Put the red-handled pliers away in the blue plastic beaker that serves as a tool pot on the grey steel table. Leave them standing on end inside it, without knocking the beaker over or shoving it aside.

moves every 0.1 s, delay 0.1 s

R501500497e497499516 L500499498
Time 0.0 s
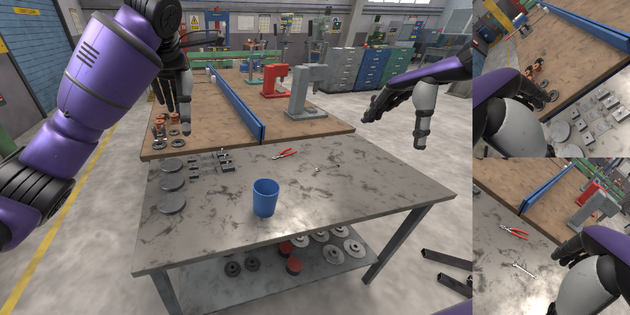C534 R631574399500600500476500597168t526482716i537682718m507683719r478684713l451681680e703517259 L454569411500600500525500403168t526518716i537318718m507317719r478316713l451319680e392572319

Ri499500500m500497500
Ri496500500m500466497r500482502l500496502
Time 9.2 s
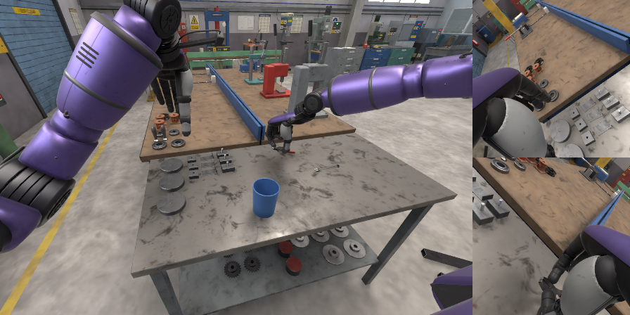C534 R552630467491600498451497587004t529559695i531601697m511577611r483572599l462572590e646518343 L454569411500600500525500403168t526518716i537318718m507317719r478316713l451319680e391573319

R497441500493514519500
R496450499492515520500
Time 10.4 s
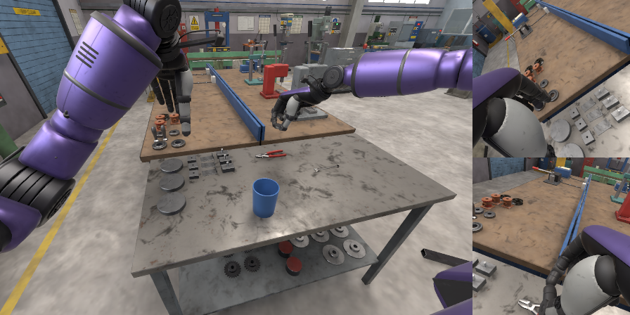C534 R548605468460591493474496596000t529571695i532592698m511576628r483570614l462568603e654516338 L454569411500600500525500403168t526519716i537318718m507317719r478316713l451319680e391573319

R480529501503500489500t500483500i498518500m500500502r500500502l501500502
R477533501503500487500t500483501i497519501m500500503
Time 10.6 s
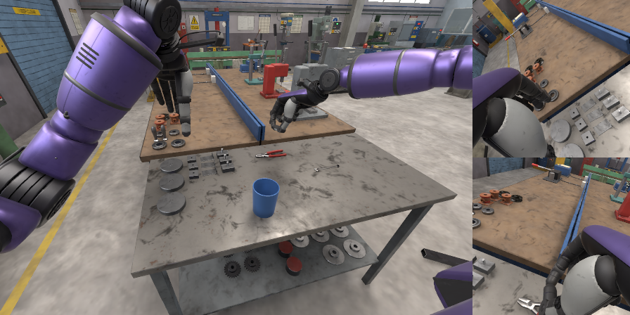C534 R545611468465593494473496596000t530567695i532596696m511576628r483570614l463568603e647513340 L454569411500600500525500403168t526519716i537318718m507317719r478316713l451319680e391573318

R475537501503500486500t500486501i498514501 L500498498
R477541502504501485500m500500501e435495528
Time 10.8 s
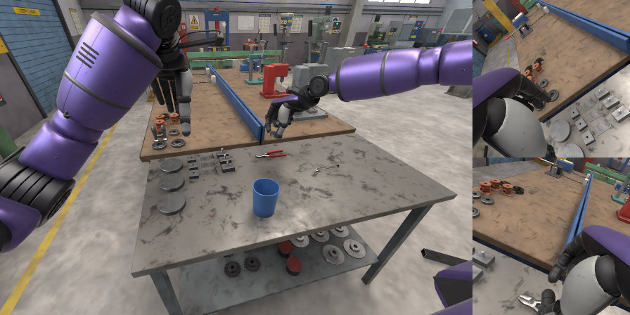C534 R540619469473596495473498596012t529555695i530610698m511576630r483570615l463568604e637509345 L454569411500600500525500403168t526519716i537318718m507317719r478316713l451319680e391573319

R480541502505501485500e445510527
R484537500504500486500e462529526
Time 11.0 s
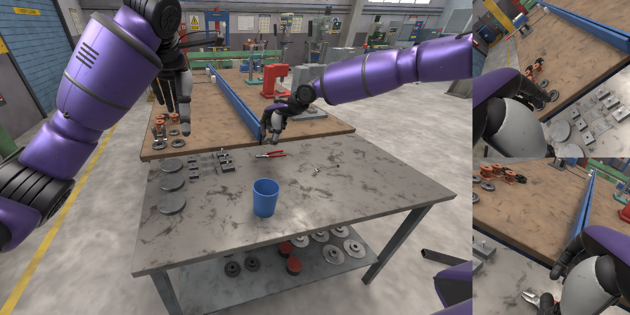C534 R536628469484599496473499596019t529550696i530614698m511576630r483570616l463569604e628508349 L454569411500600500525500403168t526519716i537318718m507317719r478316713l451319680e391573319

R491530499504500489500e476537523
R495525499504500492500e485537518
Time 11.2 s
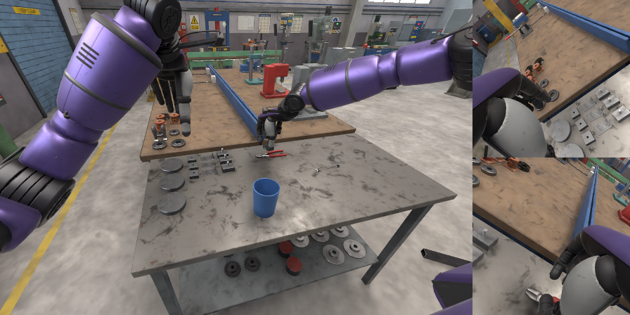C534 R534636470494600498473500596020t529549696i530614698m511576630r483570616l463569604e624514352 L454569411500600500525500403168t526519716i537318718m507317719r478316713l451319680e391573319

R497515498503500495500e489531514
R499506498e491520509
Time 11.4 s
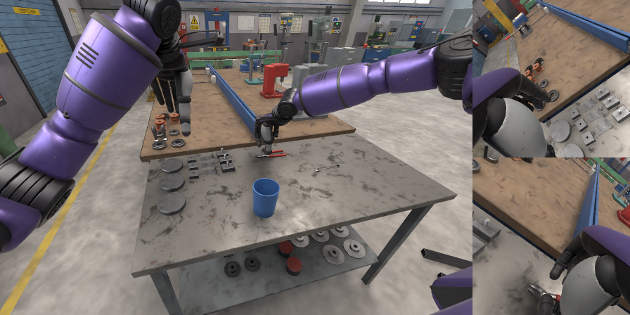C534 R534640470498600500473500596020t529549696i530614698m511576630r483570616l463569604e624516353 L454569411500600500525500403168t526519716i537318718m507317719r478316713l451319680e391573319

hold
hold
